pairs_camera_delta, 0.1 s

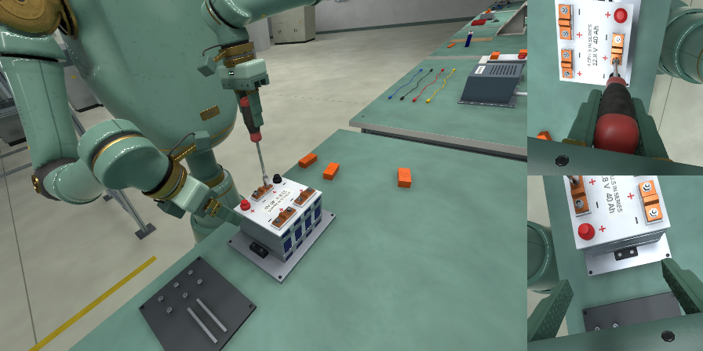R -90 66 468, 47 45 76, 72 30 -62, 94. L -24 -127 534, 20 83 51, -62 -30 73, 29. Base. Camera 504, -15 -81 -57

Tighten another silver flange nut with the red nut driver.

R: position x=+0 y=+0 z=+0 | L: position x=+2 y=+2 z=-1 rotation rx=+1.4 ry=+6.0 rz=+3.6 grip=-10
